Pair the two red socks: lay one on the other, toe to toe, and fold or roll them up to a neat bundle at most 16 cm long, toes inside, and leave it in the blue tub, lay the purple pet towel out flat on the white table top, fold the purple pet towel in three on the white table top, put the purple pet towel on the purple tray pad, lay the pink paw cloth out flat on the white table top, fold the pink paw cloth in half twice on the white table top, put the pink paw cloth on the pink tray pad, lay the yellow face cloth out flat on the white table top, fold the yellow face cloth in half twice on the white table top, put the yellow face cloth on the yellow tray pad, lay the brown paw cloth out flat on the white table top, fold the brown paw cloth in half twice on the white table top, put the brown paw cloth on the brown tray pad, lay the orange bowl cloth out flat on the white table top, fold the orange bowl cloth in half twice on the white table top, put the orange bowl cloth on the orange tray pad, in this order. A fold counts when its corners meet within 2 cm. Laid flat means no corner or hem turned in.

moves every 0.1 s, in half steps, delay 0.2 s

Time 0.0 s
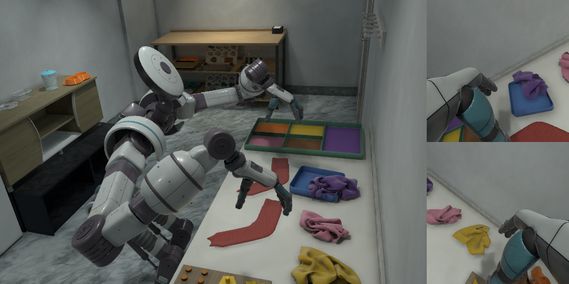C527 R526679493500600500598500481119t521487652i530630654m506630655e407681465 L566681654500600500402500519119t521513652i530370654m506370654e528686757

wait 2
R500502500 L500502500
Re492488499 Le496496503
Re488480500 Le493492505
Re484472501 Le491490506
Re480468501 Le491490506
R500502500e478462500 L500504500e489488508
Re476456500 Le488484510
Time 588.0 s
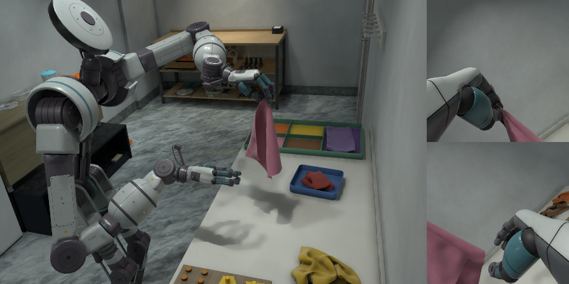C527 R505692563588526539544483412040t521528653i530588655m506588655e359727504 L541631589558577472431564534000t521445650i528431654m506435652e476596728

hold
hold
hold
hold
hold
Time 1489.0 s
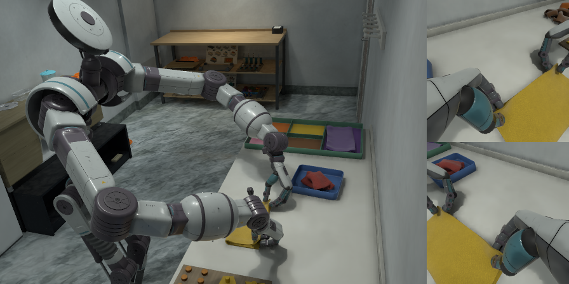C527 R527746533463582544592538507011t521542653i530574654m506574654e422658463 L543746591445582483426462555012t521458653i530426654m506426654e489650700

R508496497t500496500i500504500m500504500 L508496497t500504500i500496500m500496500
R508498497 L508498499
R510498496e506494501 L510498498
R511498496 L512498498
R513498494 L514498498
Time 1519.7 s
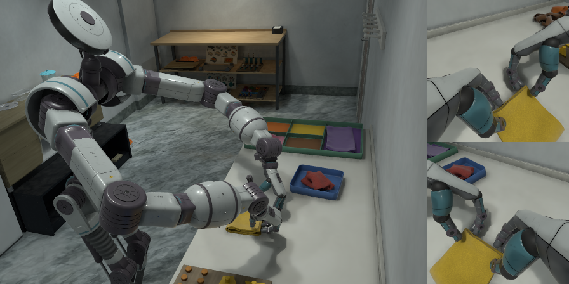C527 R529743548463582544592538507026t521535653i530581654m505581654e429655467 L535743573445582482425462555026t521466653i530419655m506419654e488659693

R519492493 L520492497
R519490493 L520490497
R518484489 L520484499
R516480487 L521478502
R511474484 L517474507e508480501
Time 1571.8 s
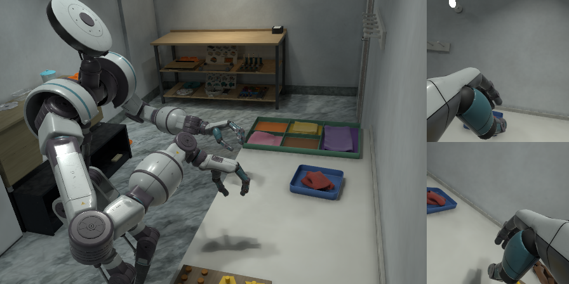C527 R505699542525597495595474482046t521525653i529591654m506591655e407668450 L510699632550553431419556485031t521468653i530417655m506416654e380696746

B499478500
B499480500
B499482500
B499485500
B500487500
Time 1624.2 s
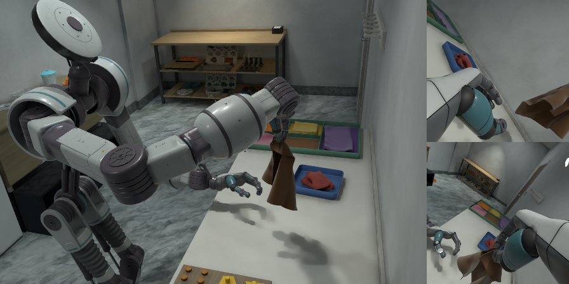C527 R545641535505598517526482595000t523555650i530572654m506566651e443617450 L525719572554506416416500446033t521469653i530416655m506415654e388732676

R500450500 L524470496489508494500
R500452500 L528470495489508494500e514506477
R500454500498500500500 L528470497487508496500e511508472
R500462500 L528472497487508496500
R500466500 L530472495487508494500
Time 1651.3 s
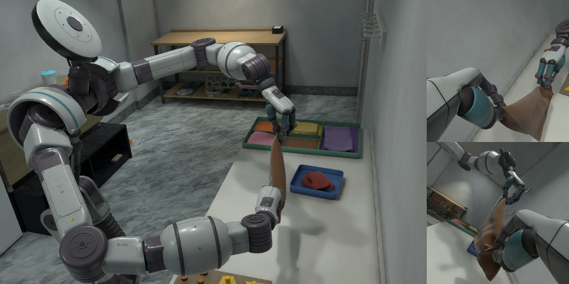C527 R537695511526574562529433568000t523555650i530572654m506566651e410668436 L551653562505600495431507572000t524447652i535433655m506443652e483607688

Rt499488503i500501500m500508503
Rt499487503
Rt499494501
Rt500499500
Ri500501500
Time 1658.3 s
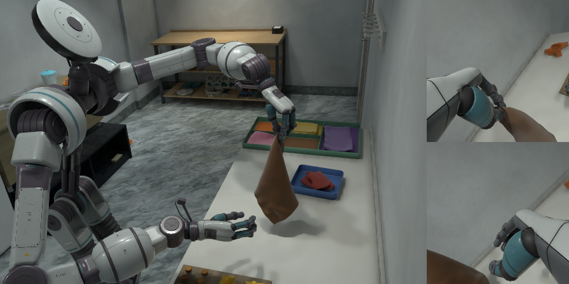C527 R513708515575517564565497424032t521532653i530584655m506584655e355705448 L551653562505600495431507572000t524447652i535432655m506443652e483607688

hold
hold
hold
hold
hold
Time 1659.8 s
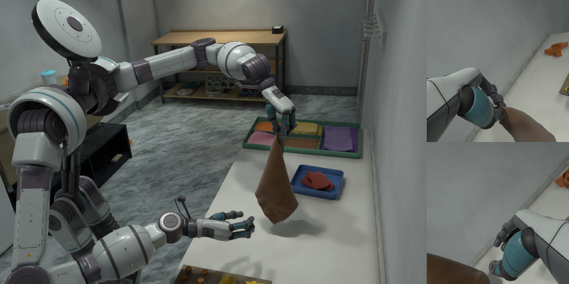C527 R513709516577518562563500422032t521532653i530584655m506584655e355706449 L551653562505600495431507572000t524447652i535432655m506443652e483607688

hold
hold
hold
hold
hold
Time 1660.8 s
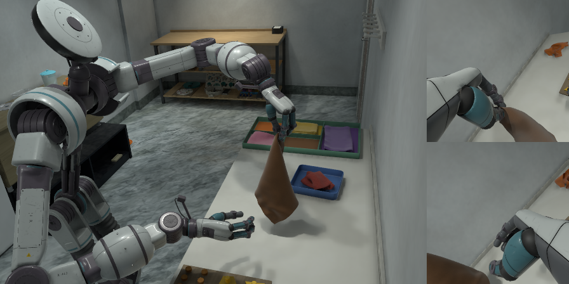C527 R513709516577518562563500422032t521532653i530584655m506584655e355706449 L551653562505600495431507572000t524447652i535432655m506443652e483607688

hold
hold
hold
hold
hold
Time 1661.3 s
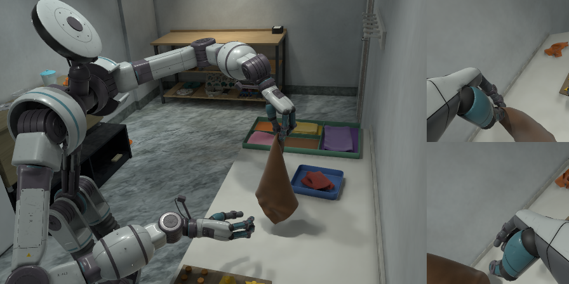C527 R513709516577518562563500422032t521532653i530584655m506584655e355706449 L551653562505600495431507572000t524447652i535432655m506443652e483607688

hold
hold
hold
hold
hold
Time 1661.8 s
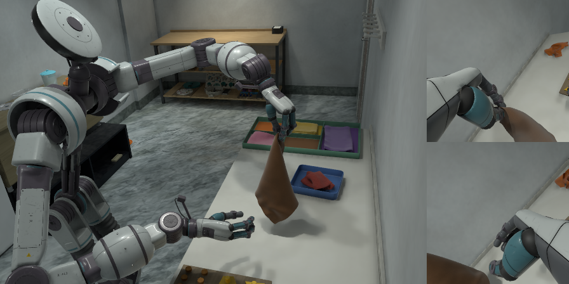C527 R513709516577518562563500422032t521532653i530584655m506584655e355706449 L551653562505600495431507572000t524447652i535432655m506443652e483607688

hold
hold
hold
hold
hold
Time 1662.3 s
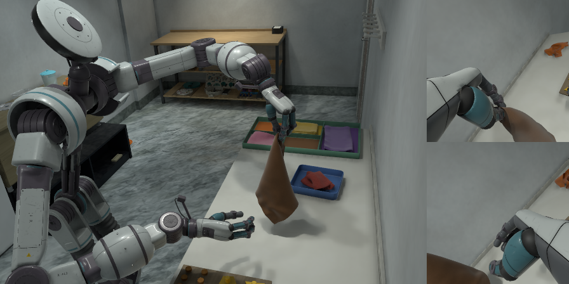C527 R513709516577518562563500422032t521532653i530584655m506584655e355706449 L551653562505600495431507572000t524447652i535432655m506443652e483607688

hold
hold
hold
hold
hold
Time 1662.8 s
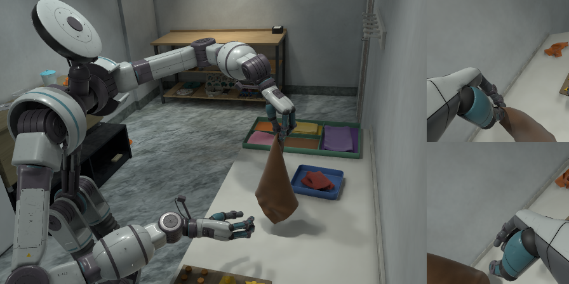C527 R513709516577518562563500422032t521532653i530584655m506584655e355706449 L551653562505600495431507572000t524447652i535432655m506443652e483607688

hold
hold
hold
hold
hold
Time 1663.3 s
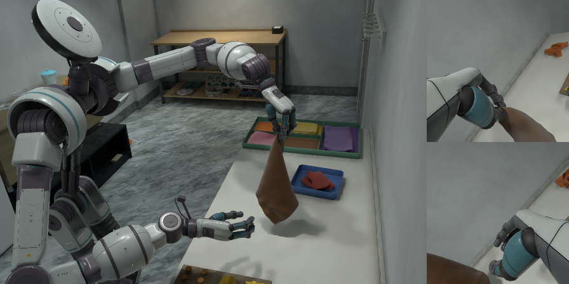C527 R513709516577518562563500422032t521532653i530584655m506584655e355706449 L551653562505600495431507572000t524447652i535432655m506443652e483607688

hold
hold
hold
hold
hold
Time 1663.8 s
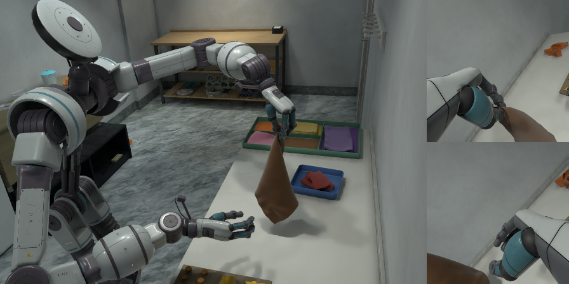C527 R513709516577518562563500422032t521532653i530584655m506584655e355706449 L551653562505600495431507572000t524447652i535432655m506443652e483607688

hold
hold
hold
hold
hold
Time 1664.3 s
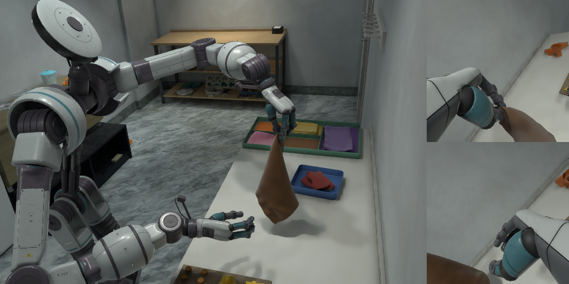C527 R513709516577518562563500422032t521532653i530584655m506584655e355706449 L551653562505600495431507572000t524447652i535432655m506443652e483607688

hold
hold
hold
hold
hold
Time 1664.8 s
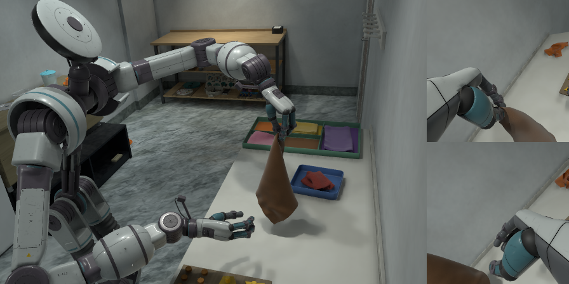C527 R513709516577518562563500422032t521532653i530584655m506584655e355706449 L551653562505600495431507572000t524447652i535432655m506443652e483607688

hold
hold
hold
hold
hold
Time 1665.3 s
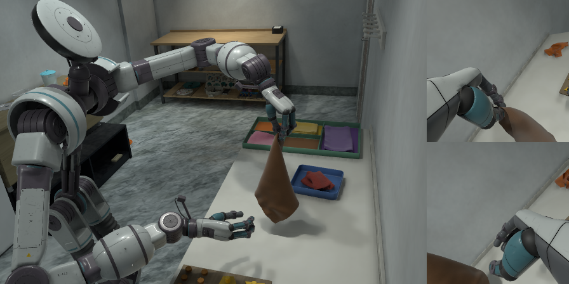C527 R513709516577518562563500422032t521532653i530584655m506584655e355706449 L551653562505600495431507572000t524447652i535432655m506443652e483607688

hold
hold
hold
hold
hold
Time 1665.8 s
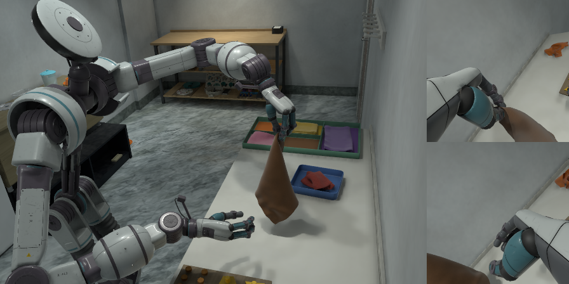C527 R513709516577518562563500422032t521532653i530584655m506584655e355706449 L551653562505600495431507572000t524447652i535432655m506443652e483607688

hold
hold
hold
hold
hold
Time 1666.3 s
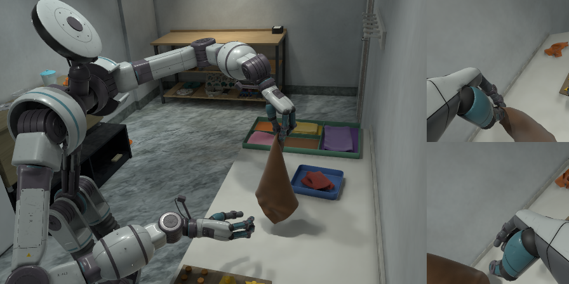C527 R513709516577518562563500422032t521532653i530584655m506584655e355706449 L551653562505600495431507572000t524447652i535432655m506443652e483607688

hold
hold
hold
hold
hold
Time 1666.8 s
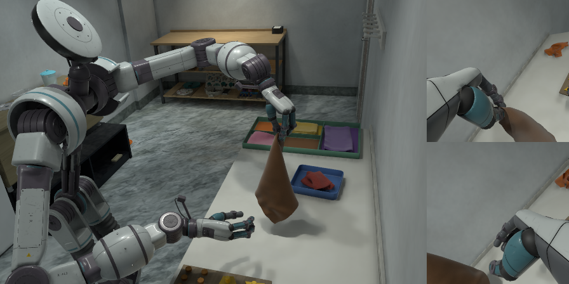C527 R513709516577518562563500422032t521532653i530584655m506584655e355706449 L551653562505600495431507572000t524447652i535432655m506443652e483607688

hold
hold
hold
hold
hold
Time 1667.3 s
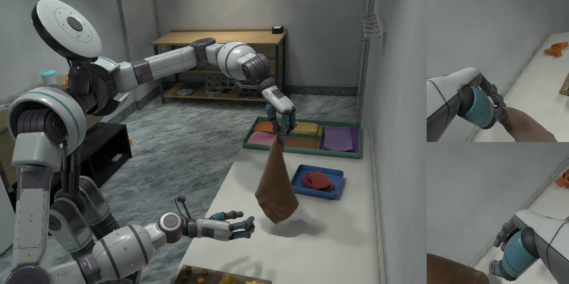C527 R513709516577518562563500422032t521532653i530584655m506584655e355706449 L551653562505600495431507572000t524447652i535432655m506443652e483607688

hold
hold
hold
hold
hold
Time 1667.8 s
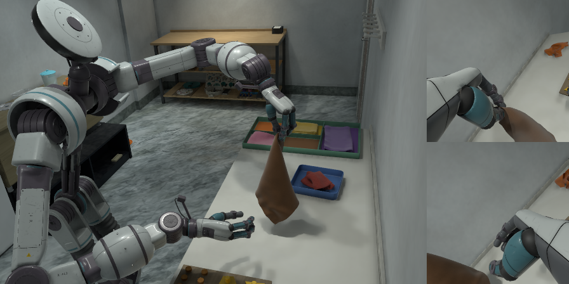C527 R513709516577518562563500422032t521532653i530584655m506584655e355706449 L551653562505600495431507572000t524447652i535432655m506443652e483607688

L500500500500498500500
R500500500500502500500 L500500498500494500500
R500500502 L501498496500490502500
R499498504500504500500 L503498495500484502500e504484487
R499498504500508500500 L505498493503480504500
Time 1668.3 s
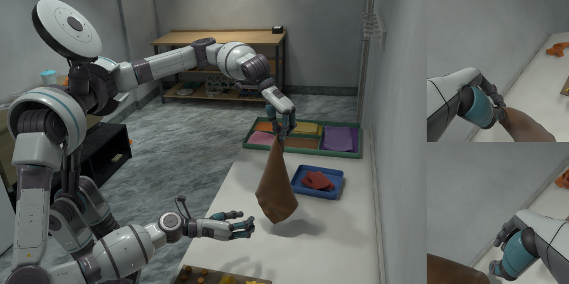C527 R513709516577518561562500422032t521532653i530584655m506584655e355706449 L551653561505600495429507570000t524447652i535432655m506443652e483607688

R499498504500508500500 L503498493503478504500
R499500504500508500500 L505496491503474504500
R499498506500508500500 L505496491502474502500
R497498507500510502500 L505496491503474504500
R497498507500508500500 L505498491503474504500
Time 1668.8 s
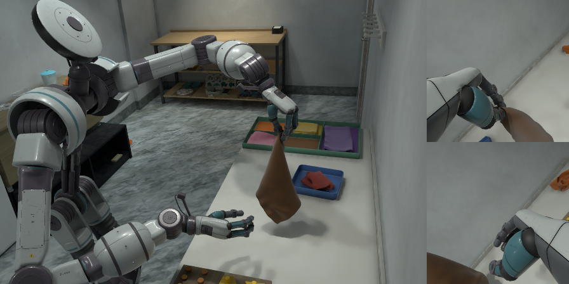C527 R513708517581518556557500418032t521532653i530584655m506584655e355710453 L552652560502600497415503553000t525447652i535432655m506443652e485602682

R499498506500508500500 L507496491503474504500
R499498506500508500500 L504496489503474504500e509480468
R499496508500510500500 L504496489503474504500
R499498506500510500500 L505496491503474504500
R499498508500508500500 L505498491503474504500
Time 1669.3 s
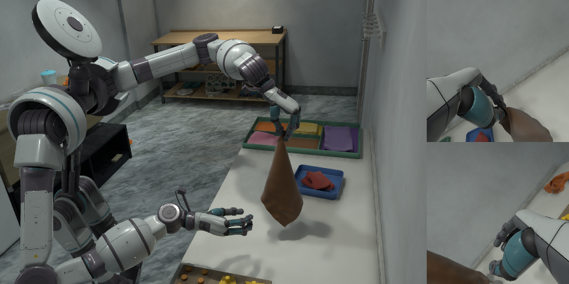C527 R512708518585518549550500413032t521532653i530584655m506584655e356714458 L554651557498600499405499531000t525447652i535432655m506444652e487599675

R499496508500508500500 L507496491503474504500
R499496506500508500500 L506496489503474504500
R501498506500508502500 L506498489503474504500
R501498506500508500500 L504498489503474504500e506484464
R501496508500510500500 L507496491501474504500
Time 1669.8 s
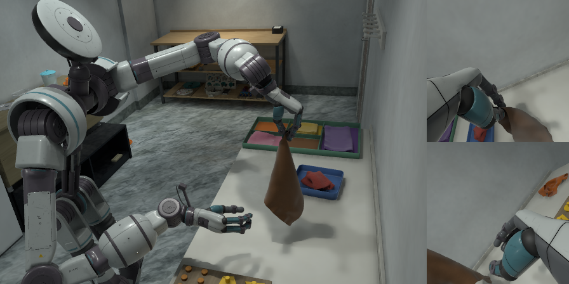C527 R512707520589518543543500410032t521532653i530584655m506584655e357718464 L555651555495600500400495508000t525447652i535432655m506444652e490597666

R500498510500510500500 L505496491499474506500
R502496510500508500500 L505496491499474506500
R502498510500508500500 L504498489499474506500i494522490
R501496508500510500500 L506498489499474506500
R501498508500510502500 L506498489499474506500i496523490
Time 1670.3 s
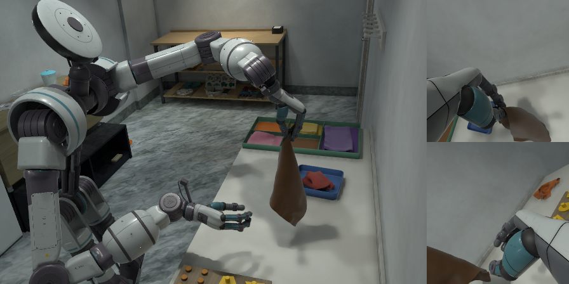C527 R513706522592518535536500407032t521532653i530584655m506584655e359723470 L556650552490599497402489484000t524447652i533432655m506444652e491595657

R502496510500510502500 L506498489499474506500e502492467
R502496512500508500500 L507496491499476504500
R500498512500508500500 L505496491499476506500
R500498510500510500500 L504498489499474506500
R502496510500510500500 L506500489499474506500
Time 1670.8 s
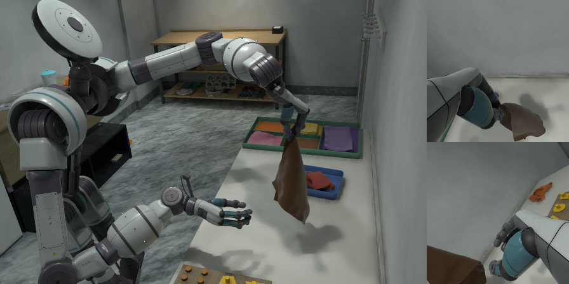C527 R513705524594519528528501404032t521532653i530584655m506584655e361727478 L557649549485599492409483462000t523446651i525431655m506444652e492594649

R502496510500508500500 L507500491499474506500m501505497
R502498512500508500500 L505498491499476506500
R502498510498510500500 L503498491497476505500
R502496512500510500500 L503498491497474505500
R502496510500510500500 L505498493495474505500e498498478
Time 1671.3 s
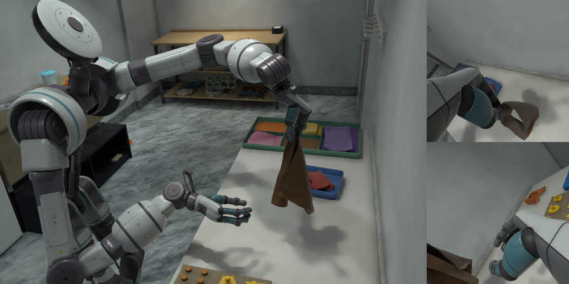C527 R513705526596519520520500402032t521532653i530584655m506584655e364730486 L558649546482597486421477442000t524446651i525431655m507444652e493595641

R502496512500510502500 L503498493495476505500
R502496510500512502500 L503498493494476503500
R502500512500512500500 L503504493493474505500
R506498511500510500500 L503500493493474505500
R506496513500510500500 L503498495495476505500
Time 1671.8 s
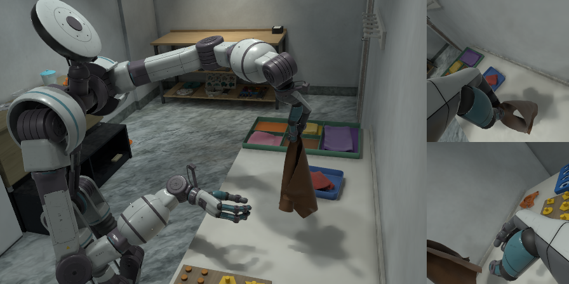C527 R514704528597520510510500401032t521532653i530584655m506584655e367733495 L559649544482596477438471427000t525446651i525430655m507444652e493596636

R504496511500510500500 L503500493495476505500
R504498511500512500500 L503500493492476503500
R506496509500512500500 L501498494492476503500
R504498511500510500500 L501500496495476505500
R504498510500508502500 L501500496495478505500e500500490
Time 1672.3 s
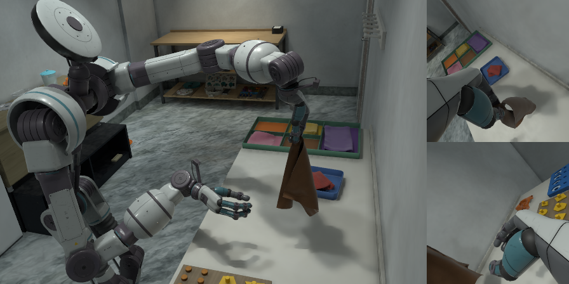C527 R515703531598520501500500400032t521532653i530584655m506584655e372735504 L560648542484593467457464417000t525445651i525430655m507444652e494598633

R503498506498508502500 L501500496494482503500
R503498506500506500500 L500498498496488503500
L500500500
L500500498500498500500
hold
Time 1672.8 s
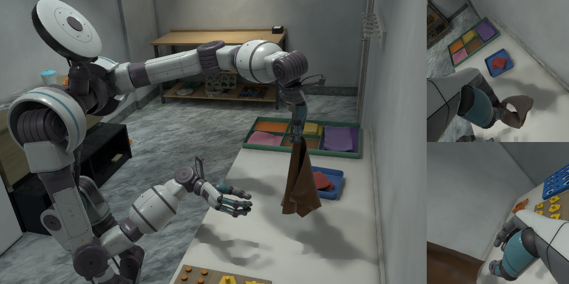C527 R516703532598521495495501400032t521532653i530584655m506584655e374736510 L560648541486591462470459414000t525445651i525430655m507444652e494598631

hold
hold
hold
hold
hold
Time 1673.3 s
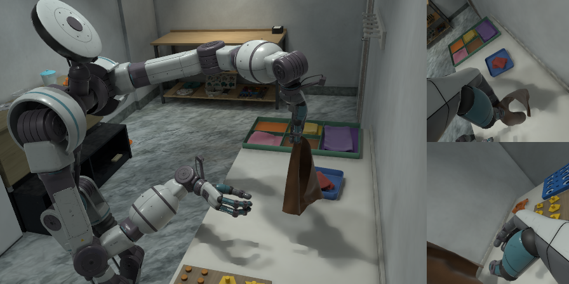C527 R516703532598521495495501400032t521532653i530584655m506584655e374736510 L560648541487591462470460414000t525445651i525430655m507444652e494598631

hold
hold
hold
hold
hold
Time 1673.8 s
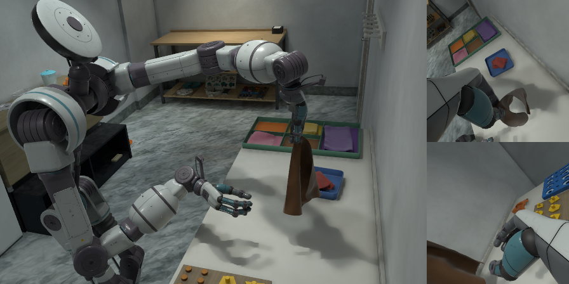C527 R516703532598521495495501400032t521532653i530584655m506584655e374736510 L560648541487591462470460414000t525445651i525430655m507444652e494598631

hold
hold
hold
hold
hold
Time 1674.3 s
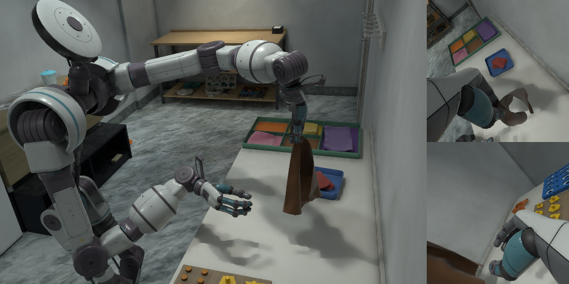C527 R516703532598521495495501400032t521532653i530584655m506584655e374736510 L560648541487591462470460414000t525445651i525430655m507444652e494598631

hold
hold
hold
hold
hold
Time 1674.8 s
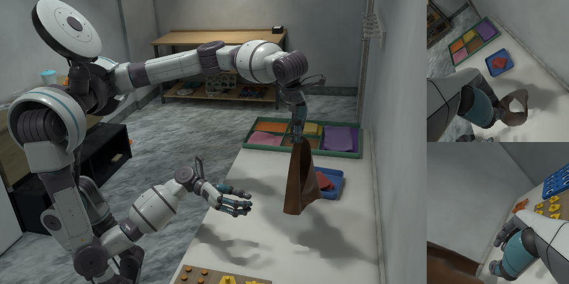C527 R516703532598521495495501400032t521532653i530584655m506584655e374736510 L560648541487591462470460414000t525445651i525430655m507444652e494598631

hold
hold
hold
hold
hold
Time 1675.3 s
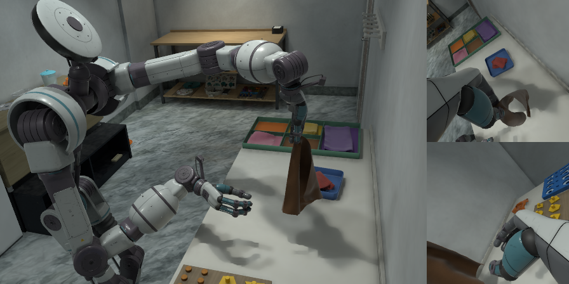C527 R516703532598521495495501400032t521532653i530584655m506584655e374736510 L560648541487591462470460414000t525445651i525430655m507444652e494598631

hold
hold
hold
hold
hold
